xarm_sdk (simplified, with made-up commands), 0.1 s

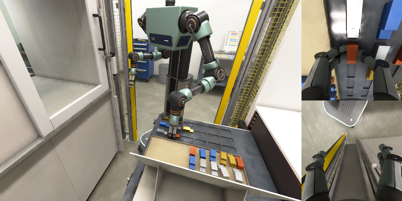R 206 -222 115, 0 0 -100, 85 52 0, 126, tips 0 -75 146, 12 74 147, -12 74 147. L 333 378 32, 0 0 -100, -84 -54 0, 20, tips 0 20 145, 12 -17 146, -12 -17 146. Base. Camera 833 766 620, -55 -66 -51, -78 63 2
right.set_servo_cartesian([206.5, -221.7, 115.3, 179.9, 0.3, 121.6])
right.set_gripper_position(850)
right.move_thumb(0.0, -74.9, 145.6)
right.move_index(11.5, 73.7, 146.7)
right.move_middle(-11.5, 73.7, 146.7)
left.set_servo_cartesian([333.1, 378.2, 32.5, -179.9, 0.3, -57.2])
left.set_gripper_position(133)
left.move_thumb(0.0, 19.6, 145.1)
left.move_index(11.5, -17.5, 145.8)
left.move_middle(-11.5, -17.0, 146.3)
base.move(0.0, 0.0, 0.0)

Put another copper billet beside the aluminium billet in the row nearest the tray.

right.set_servo_cartesian([206.3, -221.7, 115.4, 179.9, 0.3, 121.6])
right.move_index(11.5, 73.6, 146.8)
right.move_middle(-11.5, 73.6, 146.8)
left.set_servo_cartesian([332.9, 378.5, 31.9, -179.9, 0.3, -57.2])
left.set_gripper_position(34)
left.move_thumb(0.0, 0.5, 137.2)
left.move_index(11.5, -3.4, 140.0)
left.move_middle(-11.5, -2.0, 140.3)
base.move(-0.2, 0.0, 0.0)
